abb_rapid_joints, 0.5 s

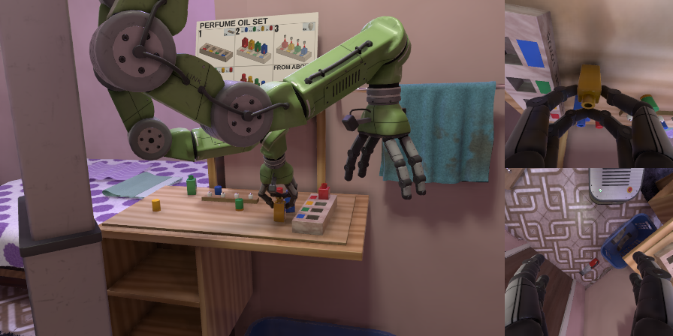R joints 3 -31 77 69 118 149 25, 460 -237 239, 2 0 -100, -1 100 0, 126, tips 18 -74 147, 18 74 147, -18 74 147, -18 -74 147. L joints -10 -10 17 88 129 95 121, 507 210 69, 30 34 -89, -74 67 0, 25, tips 18 21 146, 18 -21 146, -18 -6 141, -18 4 140. Torso joints 829. Base. Camera -123 -806 472, 46 86 -24, 88 -48 -4
T_ROB_R: MoveAbsJ [3.4,-31.1,77.3,69.3,118.5,148.9,24.7], vmax, fine, tool0;
T_ROB_R: g_MoveTo 126.1;
T_ROB_R: Set_thumb [18.4,-74.0,146.6];
T_ROB_R: Set_index [18.4,73.7,146.7];
T_ROB_R: Set_middle [-18.4,73.7,146.7];
T_ROB_R: Set_ring [-18.4,-73.8,146.7];
T_ROB_L: MoveAbsJ [-9.6,-9.6,16.8,87.5,129.2,94.8,120.6], vmax, fine, tool0;
T_ROB_L: g_MoveTo 25.2;
T_ROB_L: Set_thumb [18.5,20.6,145.6];
T_ROB_L: Set_index [18.4,-20.6,145.7];
T_ROB_L: Set_middle [-18.4,-5.9,140.7];
T_ROB_L: Set_ring [-18.4,4.2,140.2];
Set_torso [829.2];
Set_base [0.0,0.0,0.0];

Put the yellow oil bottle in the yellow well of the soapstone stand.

T_ROB_R: MoveAbsJ [3.0,-30.7,77.2,69.0,118.3,148.9,25.0], vmax, fine, tool0;
T_ROB_R: Set_thumb [18.4,-73.8,146.7];
T_ROB_R: Set_index [18.4,73.6,146.7];
T_ROB_R: Set_middle [-18.4,73.6,146.7];
T_ROB_R: Set_ring [-18.4,-73.6,146.7];
T_ROB_L: MoveAbsJ [-9.0,-9.7,16.7,87.6,129.6,94.3,120.3], vmax, fine, tool0;
T_ROB_L: g_MoveTo 10.8;
T_ROB_L: Set_thumb [18.4,-7.6,132.6];
T_ROB_L: Set_index [18.4,17.9,125.5];
T_ROB_L: Set_middle [-18.4,13.8,129.6];
T_ROB_L: Set_ring [-18.4,-15.8,128.6];
Set_base [2.9,-3.1,0.1];
